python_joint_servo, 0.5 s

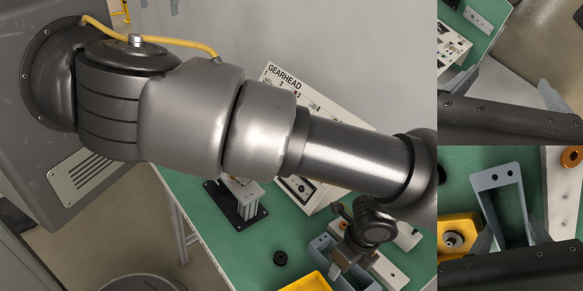R joints 72 70 -123 95 -40 -10 -134, 342 -541 853, 0 0 -100, 91 -41 0, 60. L joints 117 18 -110 81 -84 27 150, 583 188 1256, 0 0 -100, 0 100 0, 110. Torso joints 897. Base. Camera -92 -473 1554, 61 41 -68, 55 -83 0
right.servo_j([1.249, 1.230, -2.144, 1.654, -0.701, -0.167, -2.340])
right.gripper.move(0.060)
left.servo_j([2.048, 0.318, -1.915, 1.417, -1.462, 0.474, 2.617])
left.gripper.move(0.110)
torso.move(0.897)
base.move(0.000, 0.000, 0.000)

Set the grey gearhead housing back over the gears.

right.servo_j([1.396, 1.336, -2.089, 1.795, -0.900, -0.180, -2.311])
right.gripper.move(0.050)
left.servo_j([2.048, 0.321, -1.914, 1.421, -1.462, 0.473, 2.619])
